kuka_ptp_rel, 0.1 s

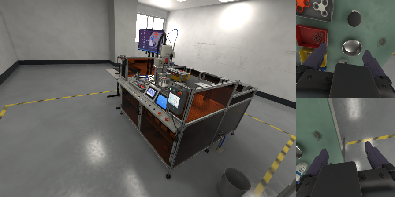R joints 3 0 10 96 -1 -99 -10, 443 -318 330, 0 0 -100, 0 -100 0, 94. L joints 10 -4 -22 85 -2 -96 24, 459 71 320, 0 0 -100, 0 -100 0, 94. Torso joints 727. Base. Camera -187 -1099 777, -73 53 -44, 54 83 10

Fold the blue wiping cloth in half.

R: PTP_REL {A1 1.44, A2 0.35, A3 -2.41, A4 -0.59, A5 1.14, A6 0.16, A7 2.75}
R: GRIP(64.0)
L: PTP_REL {A1 1.49, A2 -0.41, A3 0.96, A4 -0.78, A5 -0.87, A6 0.98, A7 -1.48}
L: GRIP(64.0)
